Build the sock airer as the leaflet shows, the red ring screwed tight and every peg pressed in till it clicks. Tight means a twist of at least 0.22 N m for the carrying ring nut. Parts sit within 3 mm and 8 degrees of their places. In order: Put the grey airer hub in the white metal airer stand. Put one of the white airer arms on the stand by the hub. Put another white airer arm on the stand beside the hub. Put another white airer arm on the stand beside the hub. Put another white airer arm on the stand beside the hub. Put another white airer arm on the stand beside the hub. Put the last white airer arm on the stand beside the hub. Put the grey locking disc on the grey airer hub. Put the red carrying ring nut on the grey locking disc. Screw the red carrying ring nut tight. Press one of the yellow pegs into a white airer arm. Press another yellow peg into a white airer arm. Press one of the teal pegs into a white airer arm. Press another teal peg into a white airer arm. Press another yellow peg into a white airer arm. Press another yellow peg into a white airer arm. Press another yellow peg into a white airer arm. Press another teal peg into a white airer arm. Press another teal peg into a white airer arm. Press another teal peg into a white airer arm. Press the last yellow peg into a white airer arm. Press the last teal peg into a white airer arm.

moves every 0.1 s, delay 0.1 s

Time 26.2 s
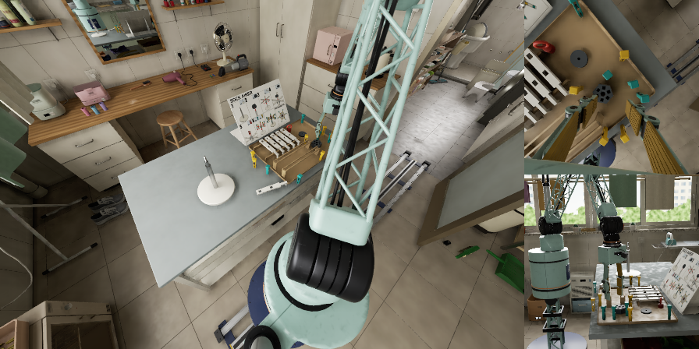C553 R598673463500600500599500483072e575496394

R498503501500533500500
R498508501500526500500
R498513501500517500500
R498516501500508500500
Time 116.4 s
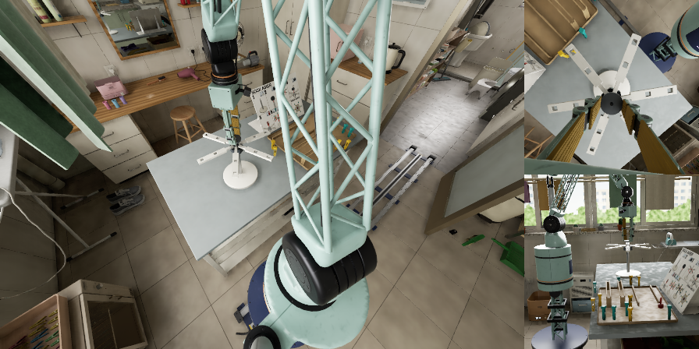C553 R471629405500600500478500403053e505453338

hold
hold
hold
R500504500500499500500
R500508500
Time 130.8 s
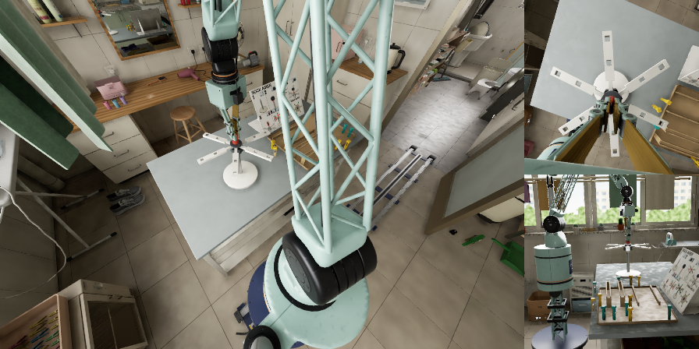C553 R471628405500600500567500574007e505453338

R500501500500540500500
R500501500499540500500
R500501500500540499500
R500501500500540499500
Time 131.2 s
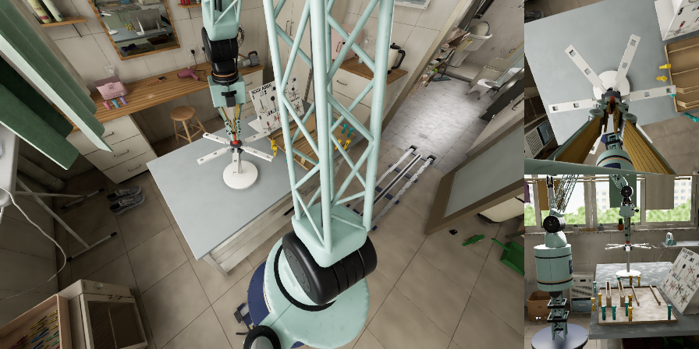C553 R471628405500600500596500529007e505453338

R500501500499540500500
R500501500500540500500
R500501500500539500500
R500501500500539500500
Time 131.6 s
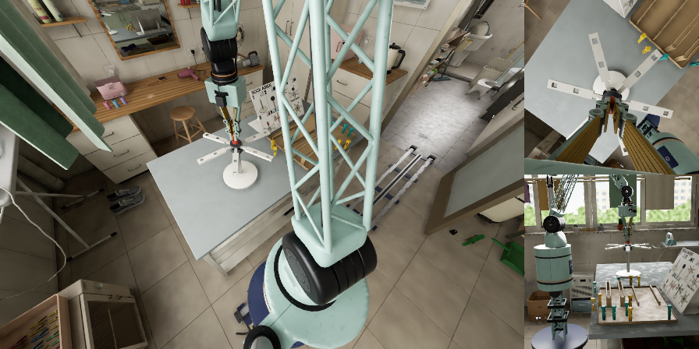C553 R471628405501600500594500467007e505453338

R500501500500540500500
R500501500500540500500
R500501500500539500500
R500501500500539500500
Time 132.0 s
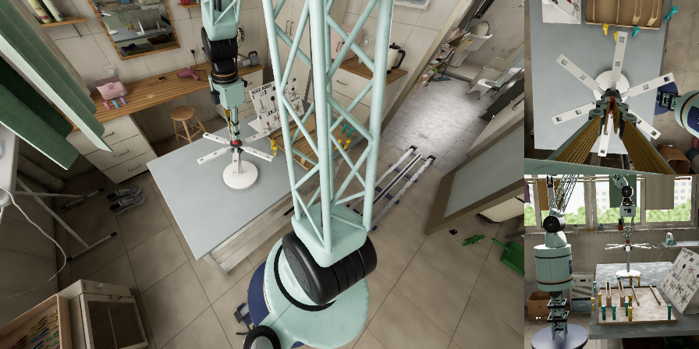C553 R471628405500600500558500419007e505453338

R500501500500540500500
R500501500500540500500
R500501500500540500500
R500501500500540500500
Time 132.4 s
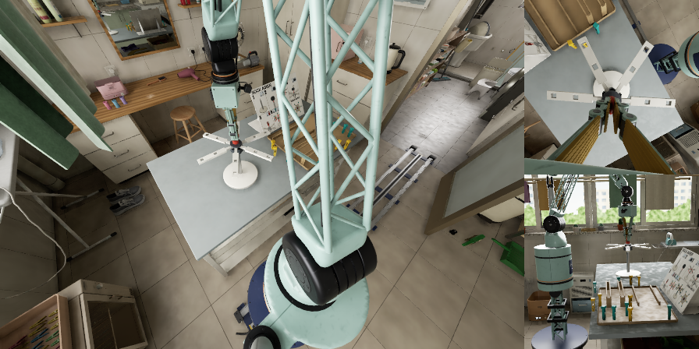C553 R471628405500600500492500400007e505453338

R500501500500539500500
R500501500500539500500
R500501500500540500540
R500501500500529499540
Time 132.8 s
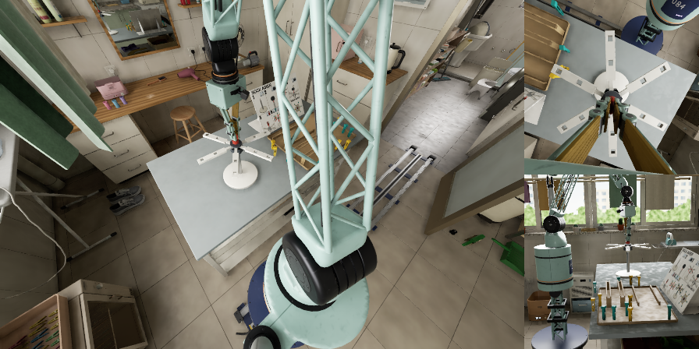C553 R471628405500600500442500418007e505453338

R500501500500512499540
R499501500500502500539
hold
hold
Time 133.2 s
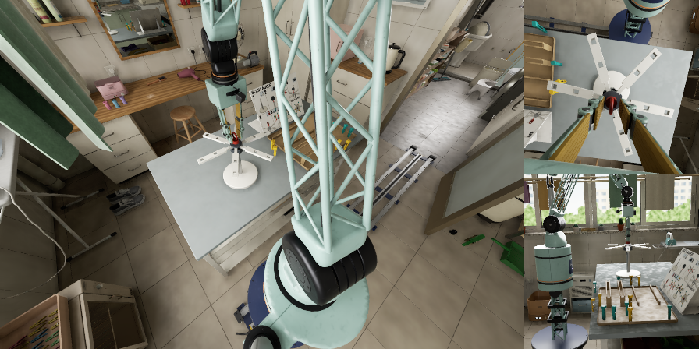C553 R471628405500600500423500437046e504453338

hold
hold
R500500500500497500500
R500500500500483500500
R500500500500468500500
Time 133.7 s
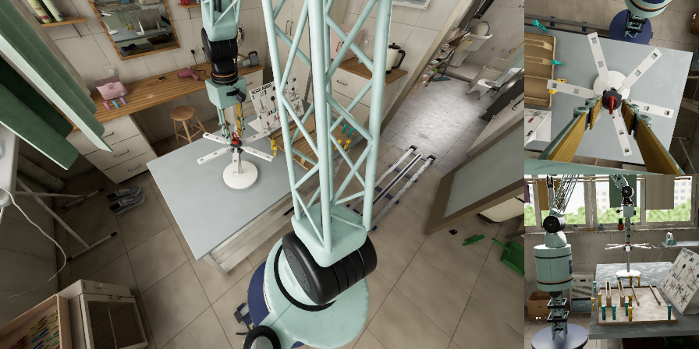C553 R471628405500600500424500435050e505453338

R500500500500461500500
R500499500500460500500
R500499500500460501500
R500500500499460501500
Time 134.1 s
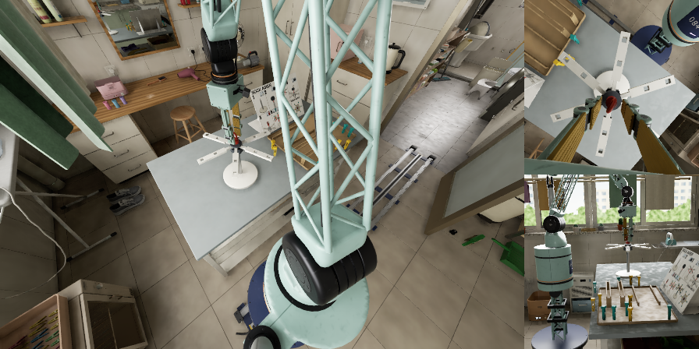C553 R471628405501600500470500405050e504453338

R501500500499460500500
R500500500500460500500
R500500499500461500500
R500500500500461500500
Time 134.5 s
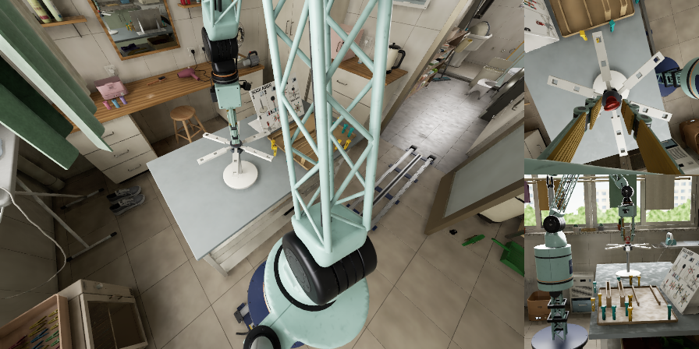C553 R471628405500600499524499403050e505453338

R500500500500460500500
R501500500500460500500
R500500500500460500500
R500500500500461500500
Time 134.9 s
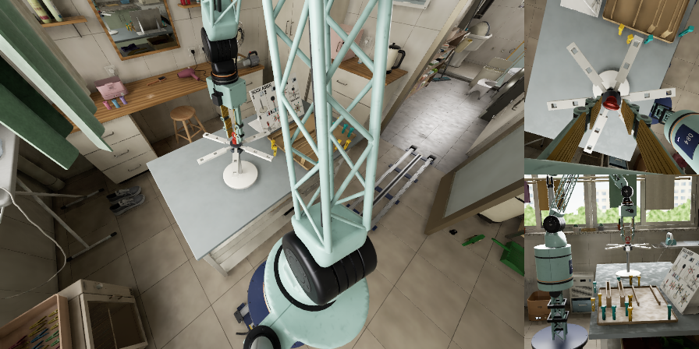C553 R471628405501600500576499435050e505453338

R500500500499461500500
R500500500499460500500
R500500501500460501500
R501500500500461501500
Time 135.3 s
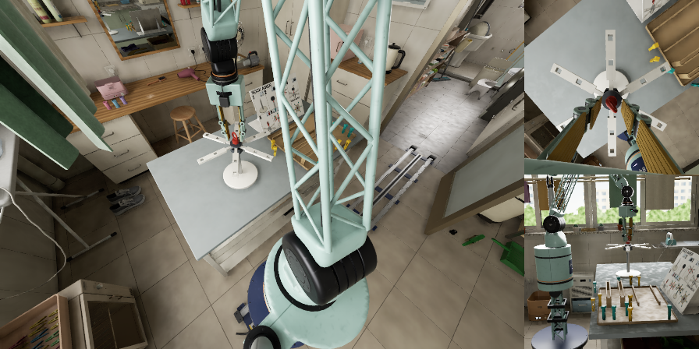C553 R471628405501600499600499500050e504453338

R501500500500461500500
R499500500500460500500
R499499500500460500500
R500500500500461500500
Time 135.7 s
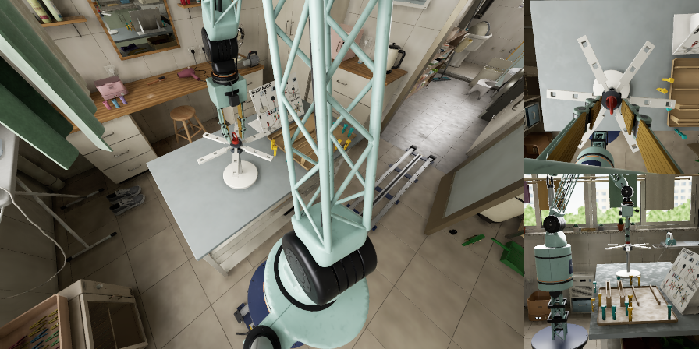C553 R471628405500600499581500558050e505453338

R500501500500461500500
R500500500500460500500
R500499500500460500500
R500500500500461500500
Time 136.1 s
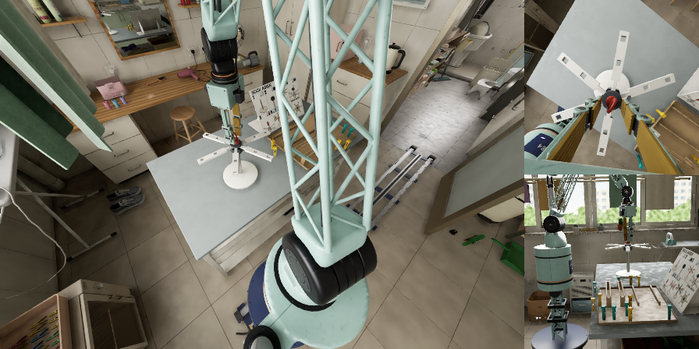C553 R471628405501600500539500592050e505453338

R500500500500461500500
R500500500500461500500
R500500500499460500500
R500500500499460500500
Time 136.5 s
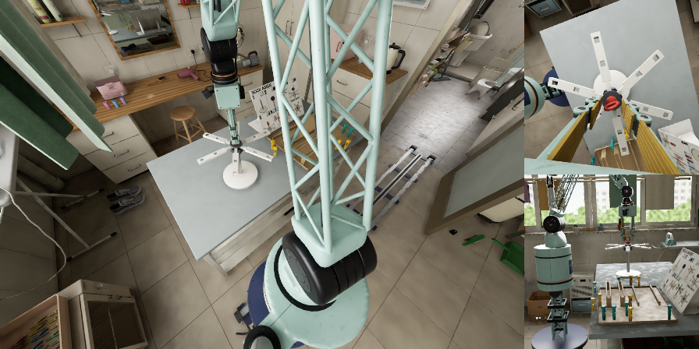C553 R471628405501600500471500596050e505453338

R500500501500461500500
R500500500500461501500
R500500500500461501500
R500500500500461500500
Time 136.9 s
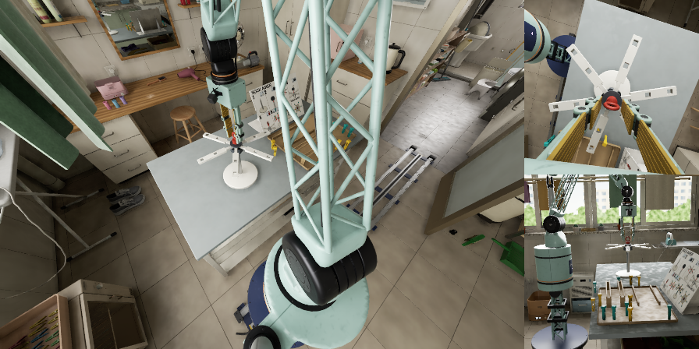C553 R471628405501600500426501567050e505453338

R500499499500461500500
R500500500500462500500
R501500500500462500500
R500500500500465500460
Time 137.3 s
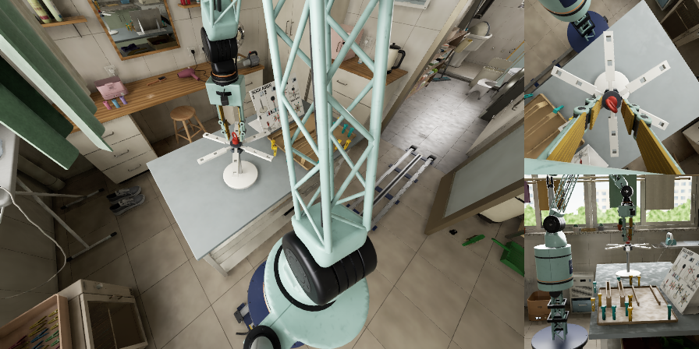C553 R471628405500600500401500512050e505453338

R500500500500479500460
R500500500500493500460
R500500500500499500460
R500500500500501500467
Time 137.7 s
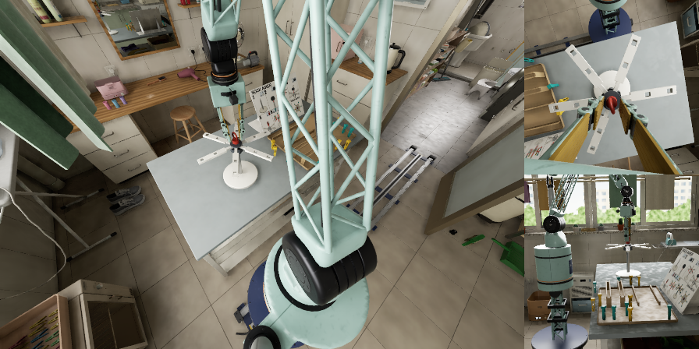C553 R471628405501600500405501470033e505453337

hold
hold
hold
R500500500500503500500
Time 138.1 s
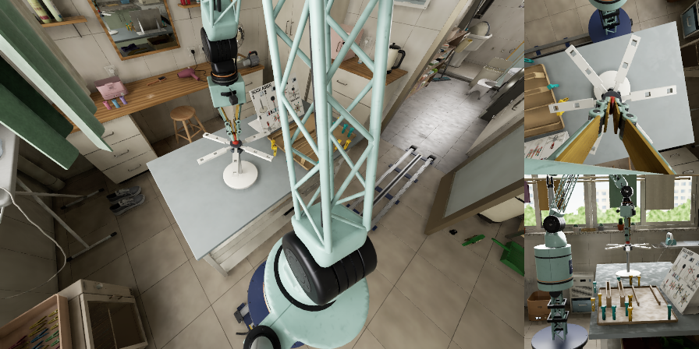C553 R471628405501600500404501471007e505453338

R500500500500517500500
R500500500500532500500
R500500500500539500500
R500500500500539500500
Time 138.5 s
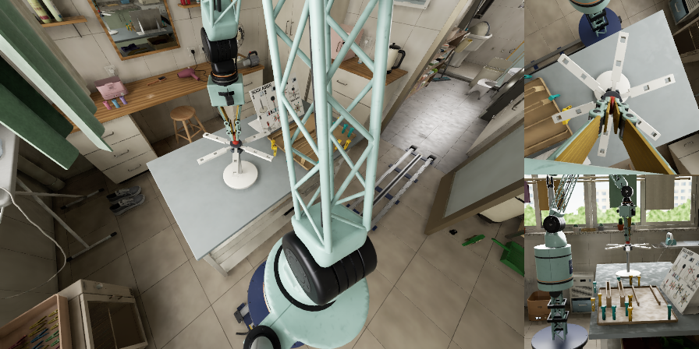C553 R471628405501600500401501489007e505453338

R500500500500539500500
R500500500500540500500
R500500500501539499500
R500500500500539499500
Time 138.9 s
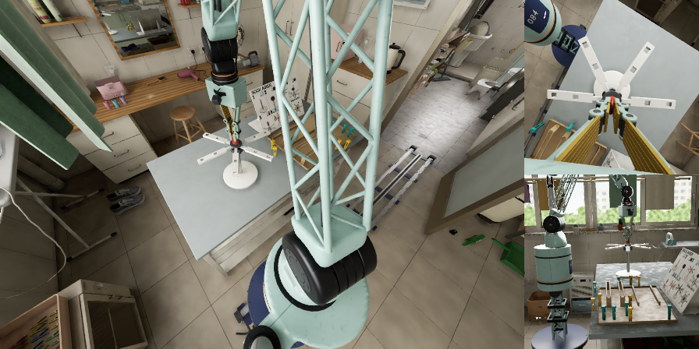C553 R471628405500600500417500555007e505453338

R501500500500540500500
R501500500501539499500
R501500500500539499500
R501500500500539499500
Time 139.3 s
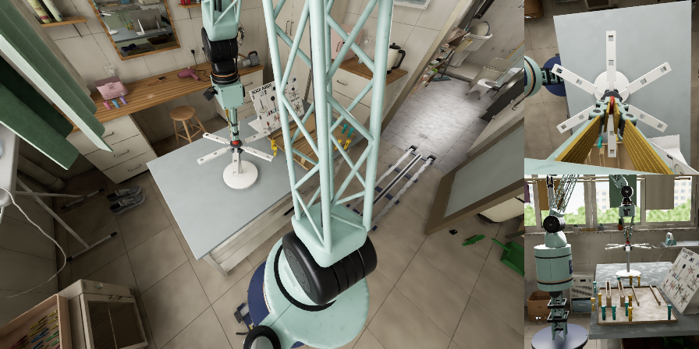C553 R471628405500600500457500590007e505453338

R501500500500539499500
R501500500500539499500
R501500500500540499500
R501500500500539499500
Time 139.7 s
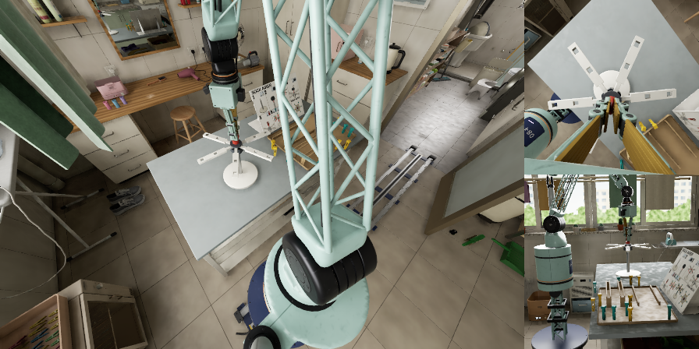C553 R471628405500600500525500597007e505453338

R501500500500539499500
R501500500499539499500
R501500499500539499500
R501500499500539499500
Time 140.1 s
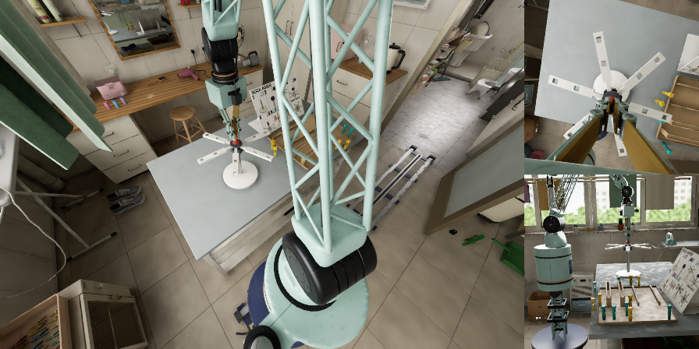C553 R471628406500600500576500565007e505453338

R500500499499539499500
R501500500499540500500
R501500499499540500500
R500500499499539499500
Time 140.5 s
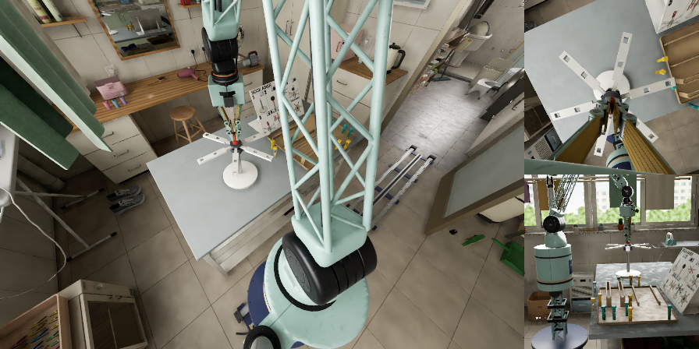C553 R471628405500600500599500517007e505453338

R500500499499539499500
R500500499500539500500
R500500499500539500500
R500500499499539500500
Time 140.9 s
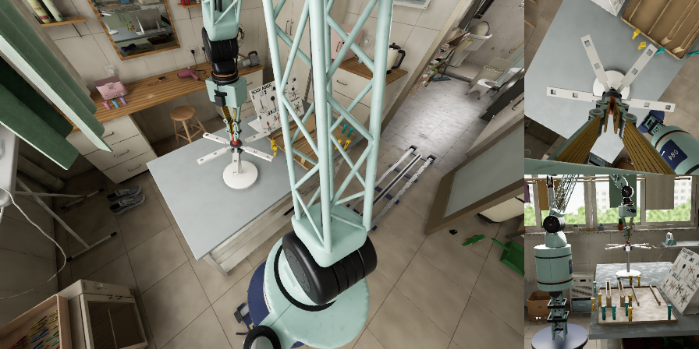C553 R471628405500600500590500456007e505453338

R500500500499539500500
R500500499500539500500
R500500499500539500500
R500500500500540500500
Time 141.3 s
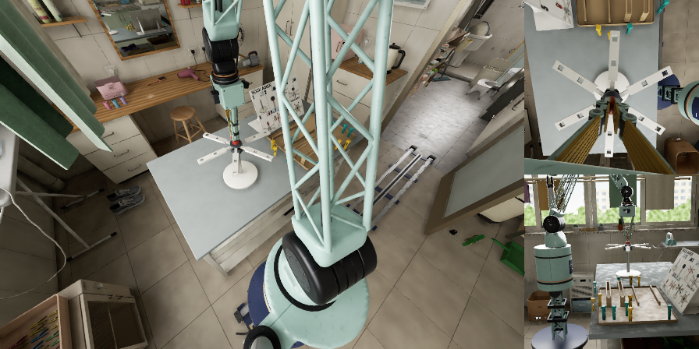C553 R471628405500600500542500409007e505453338

R500500500500540500500
R500500500500539500500
R500500500500539500500
R500500500500539500500
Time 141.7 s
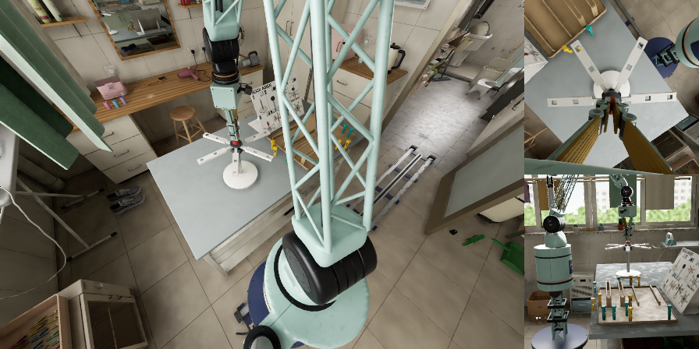C553 R471628405500600500481500402007e505453338

R500500500500539499500
R500500500500534499540
R500500500500519500540
R500500500500505500540
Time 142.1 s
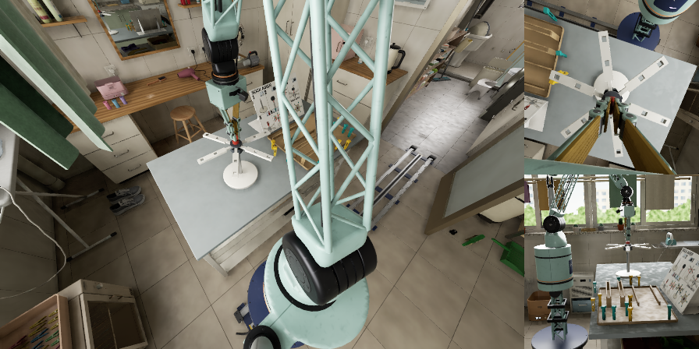C553 R471628405500600500434500425007e505453338

R500500500500500500530
hold
hold
hold
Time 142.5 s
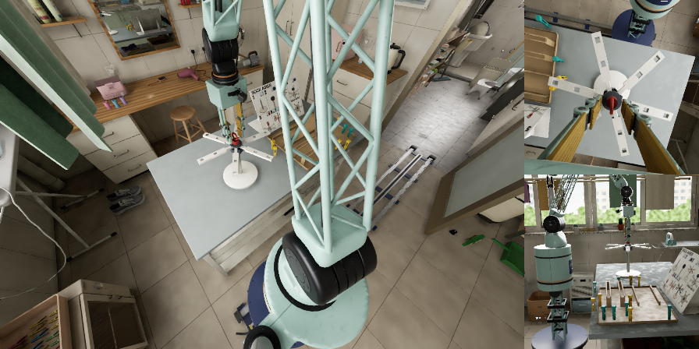C553 R471628405500600500427500432050e505453338

hold
R500500500499483500500
R500500500499466500500
R500500500500461500500
R500500500500460500500
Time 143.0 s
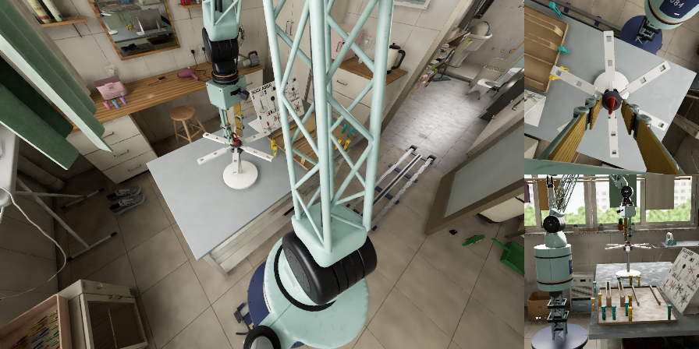C553 R471628405500600499447500415050e505453338

R500500500500460500500
R500500501500461501500
R500500500500461501500
R500500500500461500500
